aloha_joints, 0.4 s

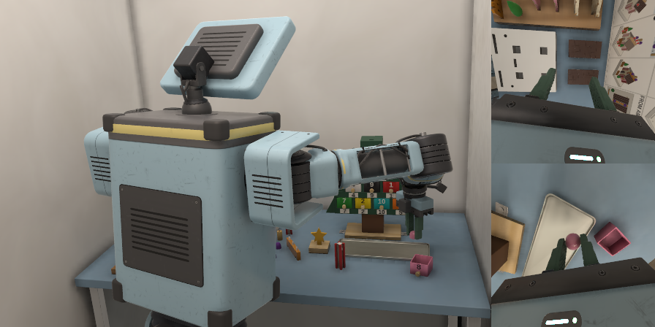R joints 98 44 -114 74 -83 68 -118, 528 -354 76, 0 0 -100, -55 -83 0, 26. L joints 101 44 -98 123 -91 102 -4, 346 234 192, -5 31 -95, 99 14 -1, 62. Torso joints 517. Base. Camera -931 -794 765, 78 55 -28, 56 -83 -8
[1.770, 0.773, -1.707, 2.139, -1.594, 1.787, -0.073, 0.56, 1.716, 0.768, -1.993, 1.294, -1.444, 1.180, -2.059, 0.24, 0.517, 0.000, 0.000, 0.000]

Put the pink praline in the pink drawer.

[1.772, 0.773, -1.705, 2.141, -1.593, 1.788, -0.071, 0.56, 1.760, 0.854, -2.044, 1.414, -1.459, 1.148, -1.744, 0.21, 0.516, 0.000, 0.000, 0.000]
